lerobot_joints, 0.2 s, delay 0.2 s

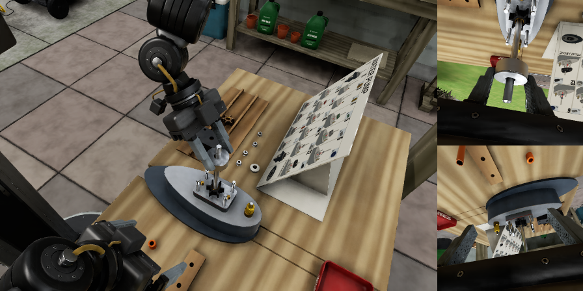R joints 49 23 -61 109 -70 -30 77, 466 -8 992, 17 56 -81, -96 29 0, 110. L joints 86 41 -110 127 -48 -49 140, 512 186 1035, 59 -22 -78, 35 94 0, 47. Torso joints 886. Base. Camera 602 -128 1468, -18 61 -77, 94 34 5
{"right_j1.pos": 49.5, "right_j2.pos": 23.1, "right_j3.pos": -61.3, "right_j4.pos": 108.9, "right_j5.pos": -70.2, "right_j6.pos": -30.4, "right_j7.pos": 77.2, "right_grip.pos": 100, "left_j1.pos": 85.8, "left_j2.pos": 41.0, "left_j3.pos": -110.3, "left_j4.pos": 127.2, "left_j5.pos": -48.0, "left_j6.pos": -49.3, "left_j7.pos": 139.6, "left_grip.pos": 42, "t1.pos": 886.1, "forward.pos": 0.0, "left.pos": 0.0, "turn_left.pos": 0.0}

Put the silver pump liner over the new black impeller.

{"right_j1.pos": 49.6, "right_j2.pos": 23.0, "right_j3.pos": -61.4, "right_j4.pos": 108.9, "right_j5.pos": -70.3, "right_j6.pos": -30.4, "right_j7.pos": 77.3, "right_grip.pos": 100, "left_j1.pos": 79.6, "left_j2.pos": 38.2, "left_j3.pos": -111.4, "left_j4.pos": 122.8, "left_j5.pos": -46.3, "left_j6.pos": -55.9, "left_j7.pos": 142.4, "left_grip.pos": 33, "t1.pos": 885.9, "forward.pos": 0.0, "left.pos": 0.0, "turn_left.pos": 0.0}
